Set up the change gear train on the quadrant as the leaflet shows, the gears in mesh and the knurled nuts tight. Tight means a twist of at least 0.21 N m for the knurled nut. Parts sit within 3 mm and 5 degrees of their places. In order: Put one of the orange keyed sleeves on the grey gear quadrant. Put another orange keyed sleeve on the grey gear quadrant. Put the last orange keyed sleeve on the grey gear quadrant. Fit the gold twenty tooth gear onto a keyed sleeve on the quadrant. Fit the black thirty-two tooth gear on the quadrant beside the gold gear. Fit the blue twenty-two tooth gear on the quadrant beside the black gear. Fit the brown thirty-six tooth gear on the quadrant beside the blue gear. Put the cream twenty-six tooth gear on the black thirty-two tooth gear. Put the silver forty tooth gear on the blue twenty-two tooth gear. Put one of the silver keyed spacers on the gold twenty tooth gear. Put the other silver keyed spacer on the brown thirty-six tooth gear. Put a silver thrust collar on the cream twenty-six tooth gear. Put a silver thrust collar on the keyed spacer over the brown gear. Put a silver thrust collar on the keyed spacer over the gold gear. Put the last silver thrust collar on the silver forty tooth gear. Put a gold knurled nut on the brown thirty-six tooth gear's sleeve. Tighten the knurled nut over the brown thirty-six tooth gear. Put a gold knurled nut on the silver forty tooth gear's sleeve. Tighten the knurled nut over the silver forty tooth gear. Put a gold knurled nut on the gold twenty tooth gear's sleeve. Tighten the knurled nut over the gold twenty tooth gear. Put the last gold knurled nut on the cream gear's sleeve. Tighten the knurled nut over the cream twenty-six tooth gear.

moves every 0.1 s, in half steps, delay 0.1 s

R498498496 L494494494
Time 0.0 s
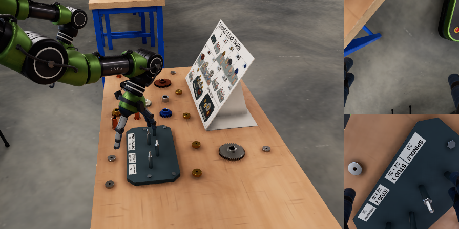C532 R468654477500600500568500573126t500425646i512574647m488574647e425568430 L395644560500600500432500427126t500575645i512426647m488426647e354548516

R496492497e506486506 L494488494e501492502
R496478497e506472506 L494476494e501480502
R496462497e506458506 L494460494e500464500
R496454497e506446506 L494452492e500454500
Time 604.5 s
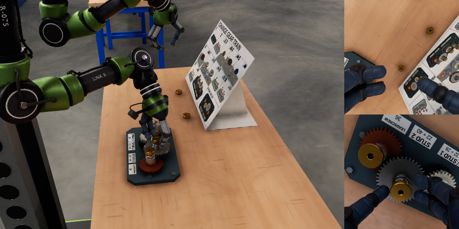C532 R486650465499600500428499569033t500474645i512524647m488524646e410587419 L494607544499600500579500561038t500528630i512473630m488473631e401587540

R498498501501374497500
R498498501501376497500
R500498500503382496500
R502498499503408496500
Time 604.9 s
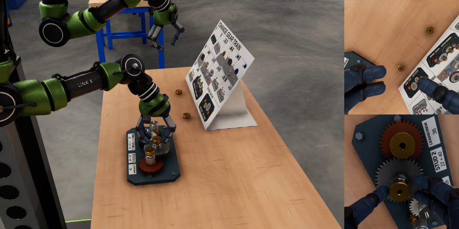C532 R485650465498600499400499507033t500474645i512524647m488524646e401584414 L494607544499600500579500561038t500528630i512473630m488473631e402587540

hold
R502496499503474496500
R500498500
hold
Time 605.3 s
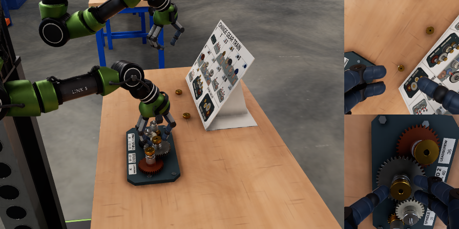C532 R486649465500600500405500468033t500474645i512524647m488524646e396583414 L494607544500600500579500561038t500528630i512473630m488473631e402587540

hold
R497500499
Rt500501500i500498500m500499500
Rt500505500i500495500m500496500
Ri500495500
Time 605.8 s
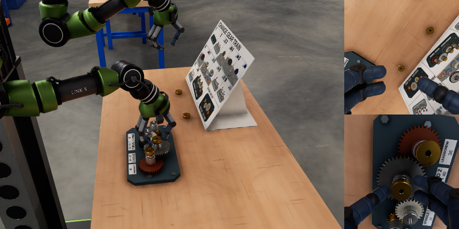C532 R486649465500600501406501467032t500475645i512523647m488524646e396583414 L494607544499600500579500561038t500528630i512473630m488473631e402587540

Rt500505500i500495500m500496500
Rt500499500i500495500m500496500
Rt500499500i500495500m500496501
R497500499500502500500i500494500m500496501
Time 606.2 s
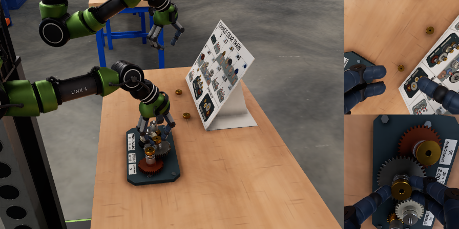C532 R486649465500600501406501467024t500478646i512518647m488519646e396583414 L494607544499600500579500561038t500528630i512473630m488473631e402587540

R498500501500524500500i500500499m500496500
R498500501500554500500m500494500
R500500500500580500500m500494500
R500500500499596498500t500501500i500499500m500499500
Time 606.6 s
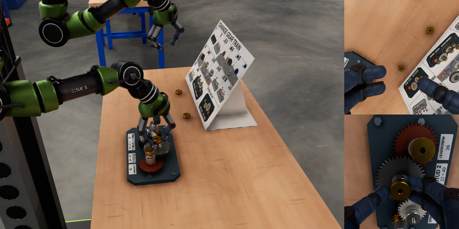C532 R486650465500600501402500482023t500476646i512517646m488515647e397583414 L494607544500600500579500561038t500528630i512473630m488473631e402587540

R503498501499604498500t500507498i500495499m500497498
R503498501499606498500t500510497i500493498m500495497
R502498499499606498500t500507498i500496499m500495498
R500496500499606498500t500507498i500496499m500494498
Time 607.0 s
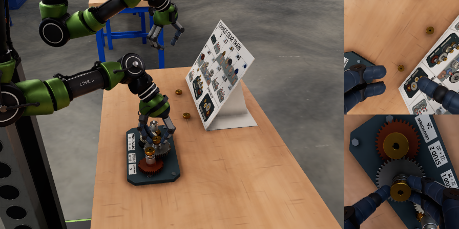C532 R486650465500600500407500536020t500478645i512515646m488515647e403585414 L494607544499600500579500561038t500528630i512473630m488473631e401587540

R500496500499606498500t500508497i500495498m500492497
R498496501498606501500t500509497i500493498
R498496501498606501500t500510497m500491497
R498496501498604501500i500493498m500490496
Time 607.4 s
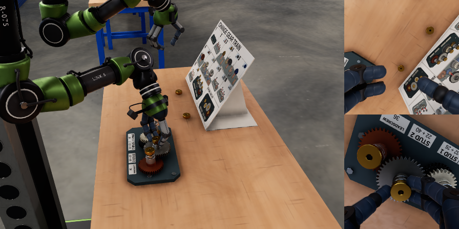C532 R486650465500600500442500581020t500478645i512515646m488515647e411587420 L494607544499600500579500561038t500528630i512473630m488473631e401587540

R498496501498582501500t500511496i500492497m500489496
R497496499498552501500t500512496
hold
hold
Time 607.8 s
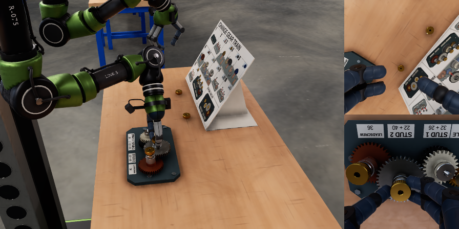C532 R486650465500600500480500598019t500478645i512515646m488515647e417588426 L494607544499600500579500561038t500528630i512473630m488473631e401587540

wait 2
Rt500510496m500490496
Rt500505499i500497499m500495499
Rt500499500i500501500m500501500
Rt500498500i500502500m500502500
Rt500497500i500503500m500503500
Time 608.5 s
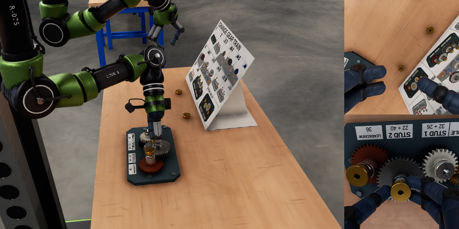C532 R486650465500600499482500598021t500478645i512515646m488516647e418588426 L494607544499600500579500561038t500528630i512473630m488473631e401587540

Rt500496500i500504500m500503500
R500500500t500496500i500507500m500508499
Rt500499500m500506499
Rt500501500
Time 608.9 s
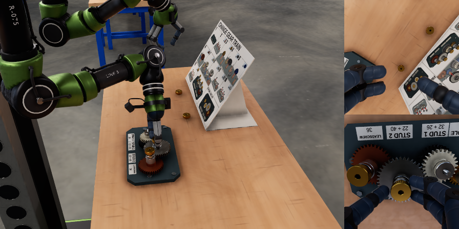C532 R486649465500600499482501598029t500474645i512520646m488520647e418588426 L494607544500600500579500561038t500528630i512473630m488473631e401587540

Ri500502500
R497498499499498498500
R497498499500472500500
R497498499502434499500
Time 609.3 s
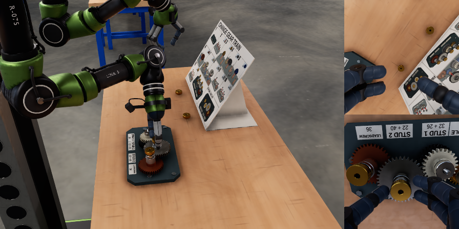C532 R486650465500600499482501598032t500475645i512524646m488524646e418588427 L494607544499600500579500561038t500528630i512473630m488473631e401587540

R497500499502402499500i500501500
R496500497500384500500
R496498497499378498500
R496498497499374498500
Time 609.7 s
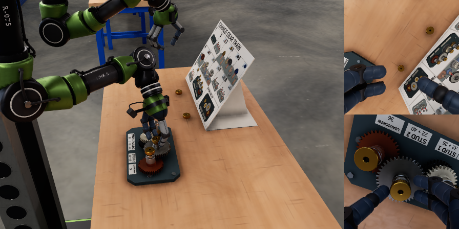C532 R486650465499600500436500577033t500475645i512524646m488524646e412587422 L494607544499600500579500561038t500528630i512473630m488473631e401587540

R497498499501374497500
R499498498501374497500
R497498499504376498500
R499498498504380498500
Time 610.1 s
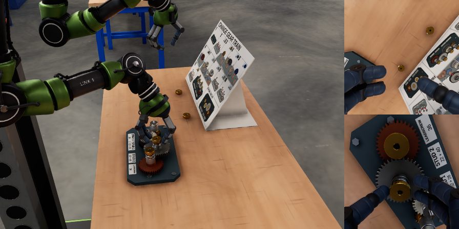C532 R486650465499600499402499519033t500475645i512525646m488524646e404585415 L494607544499600500579500561038t500528630i512473630m488473631e402587540

R500496500503402496500
R502496499502438495500
hold
R500498500501488497500
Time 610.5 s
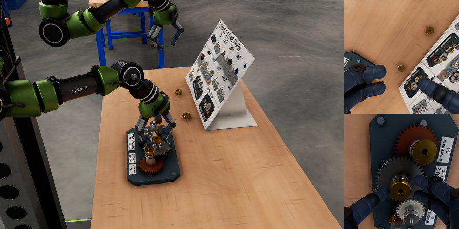C532 R486649465500600500405500470033t500474645i512525646m488524646e397583414 L494607544499600500579500561038t500528630i512473630m488473631e402587540

hold
hold
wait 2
Rt500505500i500496500m500496500
hold
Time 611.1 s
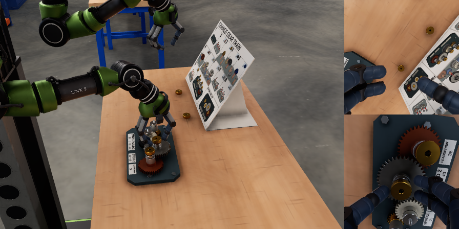C532 R486649465501600500406501467033t500474645i512525646m488524646e396583414 L494607544499600500579500561038t500528630i512473630m488473631e402587540

Ri500496500m500496500
Rt500499500i500496500m500496500
R497500499t500499500i500496500m500496500
Ri500496500m500496500
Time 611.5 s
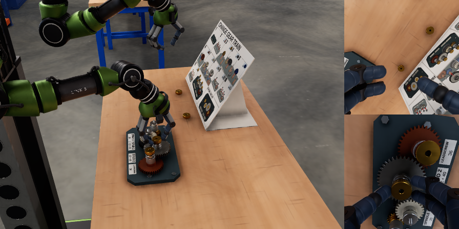C532 R486649465501600500406501467025t500478646i512520646m488520646e396583414 L494607544499600500579500561038t500528630i512473630m488473631e402587540

Ri500496500m500496500
Ri500496500m500496500
R497500499500518500500i500496500m500495500
R500500500500548500500t500503499i500499499m500499499
R500500500500576500500t500509497i500496498m500496498
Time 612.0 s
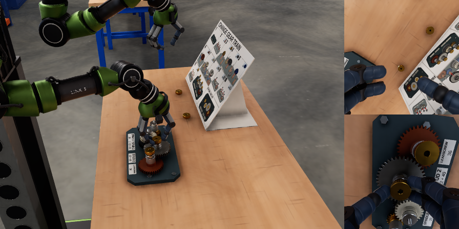C532 R486649465501600500405501469022t500476646i512516647m488515647e396583414 L494607544500600500579500561038t500528630i512473630m488473631e402587540

R500500500500594500500t500514495i500494497m500493496
R500500500500602500500i500493498m500491497
R500498500499606498500
R499498498499606498500i500493498
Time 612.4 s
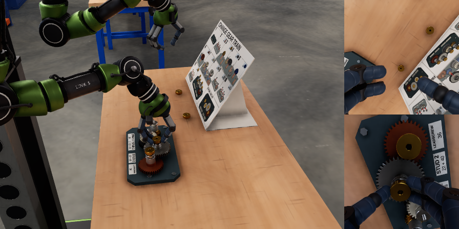C532 R486650465499600500401499512019t500479645i512515646m488515646e401584414 L494607544499600500579500561038t500528630i512473630m488473631e402587540

R499498498499608498500
R501498502499606498500i500495498m500490496
R500498504499606498500
R503498505499606498500t500510497i500498499m500486495
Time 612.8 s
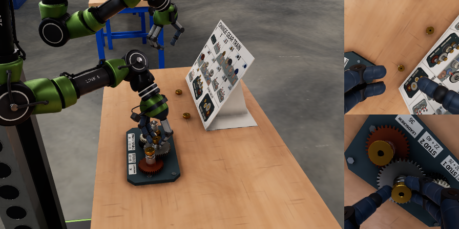C532 R486650464500600500424500565018t500480644i512512645m488518647e408586418 L494607543500600500579500561038t500528630i512473630m488473631e402587540

R505498504500608500500
R506496503500590500500
R506496503500560500500m500483494
hold
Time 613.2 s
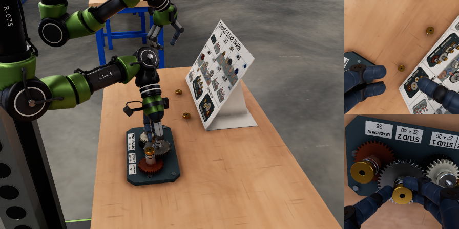C532 R485650464500600500470500595017t500481644i512510644m488519647e415587424 L494607544500600500579500561038t500528630i512473630m488473631e401587540

R508498502500512500500
R508498502i500502501m500482493
hold
hold
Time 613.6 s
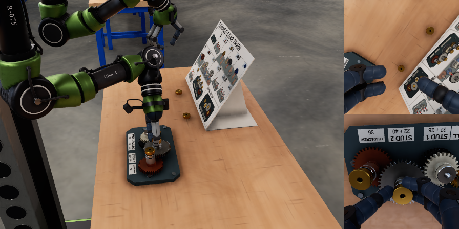C532 R485650464500600499482501598016t500481644i512509644m488519647e417588426 L494607544500600500579500561038t500528630i512473630m488473631e401587540

Rt500504499i500501500m500490497
Rt500500499i500500499m500499500
Rt500498500i500502500m500501500
Rt500497500i500503500m500502500
Rt500496500i500505500m500503499
Ri500505500m500503499
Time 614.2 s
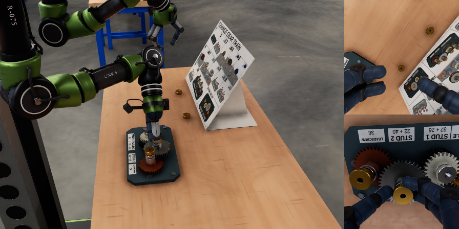C532 R485650464500600499482501598019t500479644i512510644m488522648e417588426 L494607544500600500579500561038t500528630i512473630m488473631e402587540

Rt500500501i500506501m500503500
Rt500501500
R507498505502480499500i500506501m500501500
R506498508502444499500
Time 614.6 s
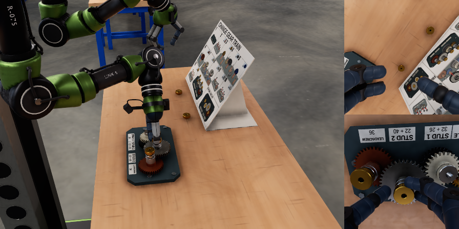C532 R485650464500600499482501598024t500477644i512513644m488525647e417588426 L494607543500600500579500561038t500528630i512473630m488473631e402587540

R502500504503408501500
R498500501502388499500
R496498497500398500500t500501500i500499500
R495498498499432498500i500497500
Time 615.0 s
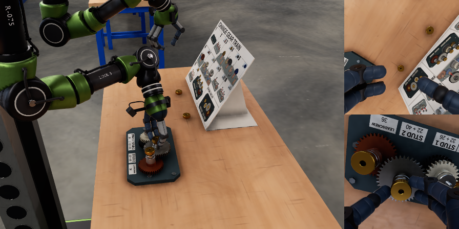C532 R486650465500600500447500585027t500477644i512518645m488525647e413587422 L494608544499600500579501561038t500528630i512473630m488473631e402587540

hold
R498498501
hold
hold
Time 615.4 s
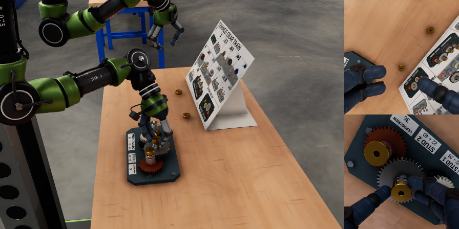C532 R486650465500600499425501566026t500477644i512516645m488525647e409586419 L494607543500600500579500561038t500528630i512473630m488473631e402587540

Ri500498499
hold
Rt500498501i500503502m500495500
Ri500504502
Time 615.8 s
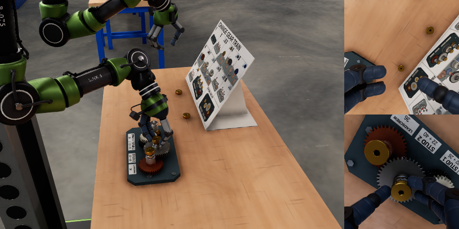C532 R486650465500600499424501565026t500477644i512516645m488525647e409586418 L494607544499600500579500561038t500528630i512473630m488473631e402587540

R500500500500502500500t500498501m500494500
R500500500500514500500m500494500
R499500498500526500500m500494500
R497500499500538500500m500494500
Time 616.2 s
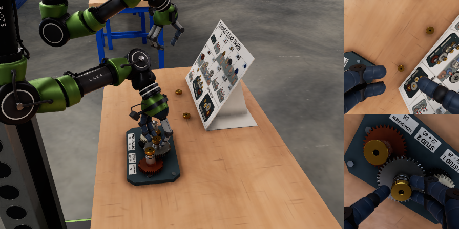C532 R486650465500600500427501568026t500475645i512520647m488518647e409586419 L494607544499600500579500561038t500528630i512473630m488473631e402587540

R499500498500542500500m500494500
R499500498500544500500t500508498i500494498m500493497
R499498498500544500500t500517494i500487495m500487494
R499498498500544500500t500523490i500482493m500482491
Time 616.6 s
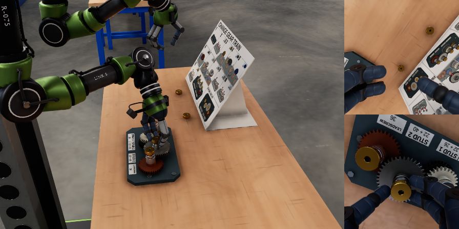C532 R486650465500600500444500583021t500478645i512517646m488516647e412587421 L494607544500600500579500561038t500528630i512473630m488473631e401587540

R498498496500544500500t500517493i500487495m500484493
R499498498500546500500t500518493i500487495m500483493
R497496499500544500500t500518493i500486495
R497496499498532501500
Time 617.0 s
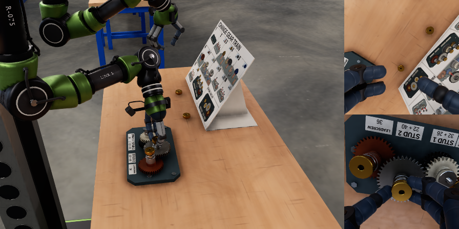C532 R486650465500600500465500594018t500480644i512516645m488515646e415587424 L494607544499600500579500561038t500528630i512473630m488473631e401587540

hold
hold
Rm500482492
hold
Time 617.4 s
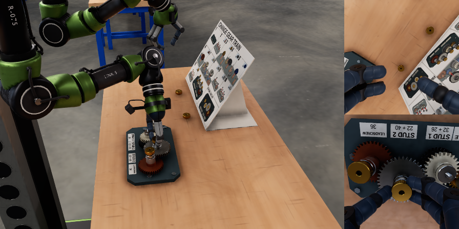C532 R486650465500600499475500597018t500480644i512515645m488515647e417588426 L494607544499600500579500561038t500528630i512473630m488473631e401587540

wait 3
R499496498
hold
hold
R500496500t500509497i500493498m500490497
Rt500499500i500499500m500499500
Rt500498500i500501500m500501500
Rt500498500i500503500m500502500
Rt500497500i500504500m500503500
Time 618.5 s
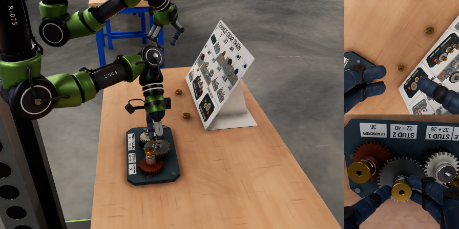C532 R486650465500600499475501597021t500478644i512516646m488517647e417588426 L494607544499600500579500561038t500528630i512473630m488473631e401587540

R499498498
Rt500499500
Rt500502499m500501499
R497500499500484500500
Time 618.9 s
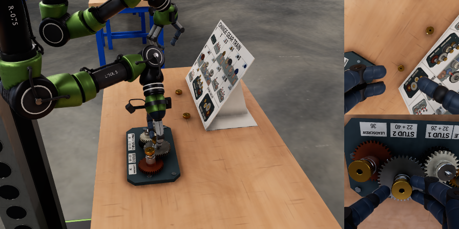C532 R487649465500600499475501597027t500476644i512520646m488520647e417588426 L494607544499600500579500561038t500528630i512473630m488473631e402587540

R496500500502452499500t500502500i500502500m500502500
R496502500502424499500t500499501i500503500m500505500
R497500499500406500500i500503500
R497498499499416498500t500498501m500503500
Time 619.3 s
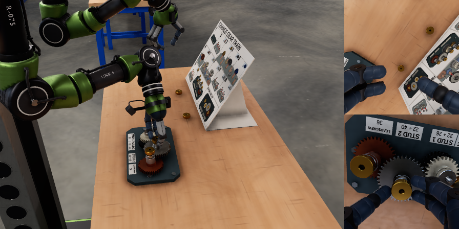C532 R486650465500600500457500590027t500477644i512521646m488522647e414587424 L494607544499600500579500561038t500528630i512473630m488473631e401587540

R497498499499444498500i500502500
Rt500498501
hold
hold
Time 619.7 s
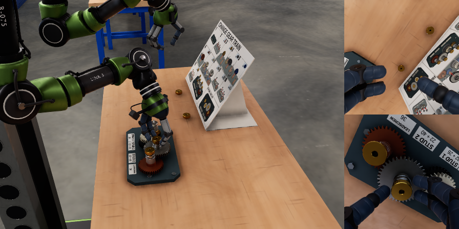C532 R486650465500600499428500569032t500475645i512524646m488524647e410587419 L494607544499600500579500561038t500528630i512473630m488473631e402587540

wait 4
R497500499
hold
hold
Rt500505500i500496501m500495500
hold
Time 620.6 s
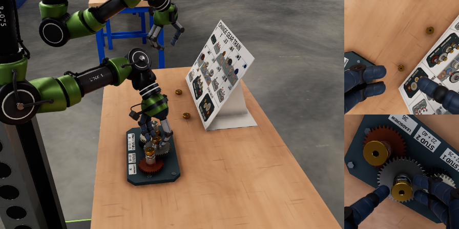C532 R486650465500600499427501568033t500475645i512524646m488524647e410586419 L494607544499600500579500561038t500528630i512473630m488473631e402587540

Rt500505500i500496500m500495500
Rt500505500i500494500m500495500
R498500501t500499500i500494500m500495500
Rt500499500m500495500
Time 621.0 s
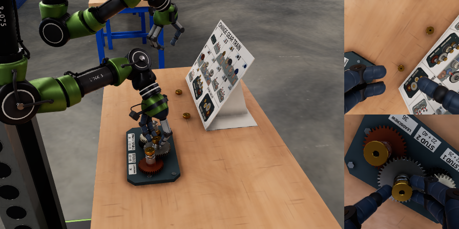C532 R486650465500600499427501568022t500479646i512519647m488519647e410586419 L494607544499600500579500561038t500528630i512473630m488473631e402587540

R498500501500506500500t500502499i500499499m500499499
R497498499500518500500t500515495i500492497m500492497
R499498498500530500500t500526489i500483493m500483493
R499498498500538500500t500532483i500477489m500477489
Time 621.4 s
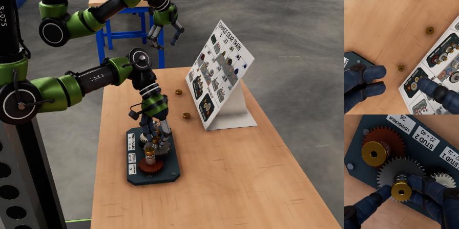C532 R486650465500600500430501572019t500480645i512516646m488516646e410587419 L494607544499600500579500561038t500528630i512473630m488473631e402587540

R497498499500540500500m500477489
R497498499500542500500t500530484
R498496501499542498500t500529485m500476489
R498496501499544498500i500478490m500475489
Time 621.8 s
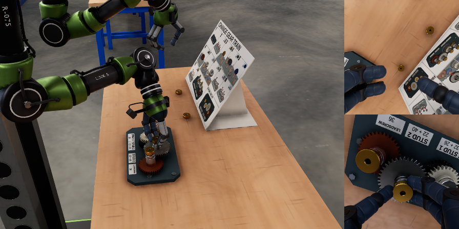C532 R486650464500600500447500585017t500482644i512515646m488517646e412587422 L494607544499600500579500561038t500528630i512473630m488473631e401587540

R499496503500544500500
R501496502500544500500
R501496502500536500500
R501496502500524500500
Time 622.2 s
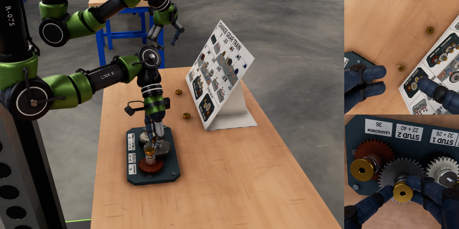C532 R486650464500600500467500595017t500482644i512514646m488518647e415587424 L494607544499600500579500561038t500528630i512473630m488473631e402587540

hold
hold
Ri500480491m500473487
R502498504499504498500
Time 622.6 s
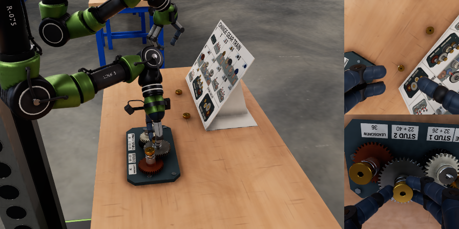C532 R486650464500600500474500597017t500482644i512514646m488518647e416588425 L494607544500600500579500561038t500528630i512473630m488473631e402587540

hold
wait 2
Rt500515494i500490496m500486495
Rt500501500i500499500m500499500
Rt500499500i500501500m500501500
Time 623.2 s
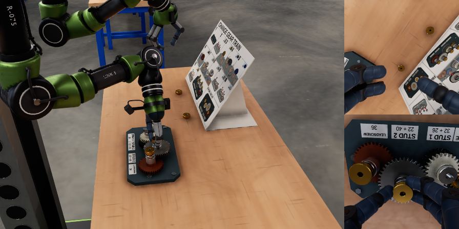C532 R486650464500600499475501597017t500482644i512514646m488518647e416588425 L494607544500600500579500561038t500528630i512473630m488473631e402587540

Rt500498500i500503500m500502500
Rt500497500i500504500m500503500
Rt500493500i500510500m500508500
Rt500492500i500511500m500507500
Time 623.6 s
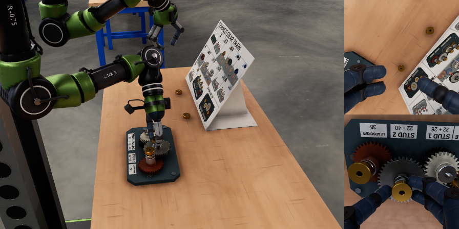C532 R486650465500600499475501597024t500478645i512518646m488520647e417588426 L494607544500600500579500561038t500528630i512473630m488473631e402587540

Rt500495500i500508500
Rt500499500
hold
R497498499
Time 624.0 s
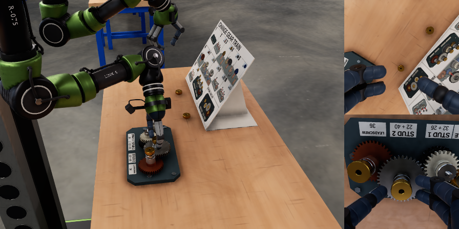C532 R487650465500600499476501597038t500471645i512527646m488527647e417588426 L494607544499600500579500561038t500528630i512473630m488473631e401587540

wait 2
Lt500502502i500498502m500498502
Lt500513510i500488510m500488510
Lt500530516i500471516m500471516
Lt500539514i500464514m500465514
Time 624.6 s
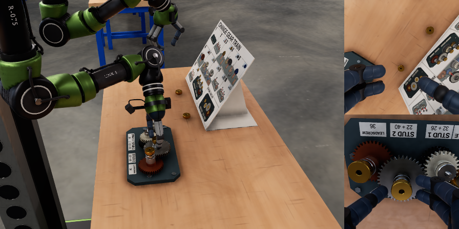C532 R486650465500600499475501597038t500472645i512527646m488527647e417588426 L494607544499600500579500561045t500531633i512470634m488470634e401587540

Lt500533506i500470507m500470506
hold
Lt500508499i500490499m500489499
Li500494499
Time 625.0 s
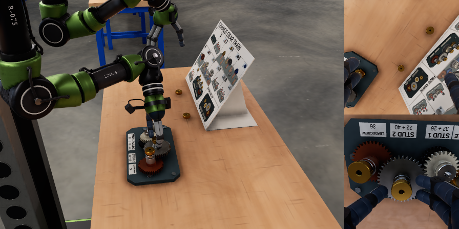C532 R486650465500600499475501597038t500472645i512527646m488527647e417588426 L494607544499600500579500561123t500572646i512432648m488432647e401587540

hold
R497494499500496500500 L501502497500498500500t500491500i500509500m500510500
R497486499500490500500 L505510493500492500500t500488500i500512500m500512500
R497472499500480500500 L510520485500484500500i500511500m500511500
R497458499500470500500 L517532477500476500500t500490499i500510499m500510499
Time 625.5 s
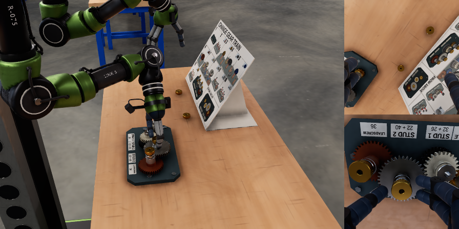C532 R486649465500600499474501596038t500472645i512527646m488527647e416588425 L494608543499600500579500562116t500567646i512435647m488435647e402587540

R496446497500462500500 L523540470500472500500t500490500i500511500m500511500
R498442496500458500500 L526544468500468500500t500489500i500511500m500511500
R501444484500458500500 L526546468500468500500t500489500i500512500m500512500
R506450465500462500500 L529544469502466499500t500489500i500512500m500511500
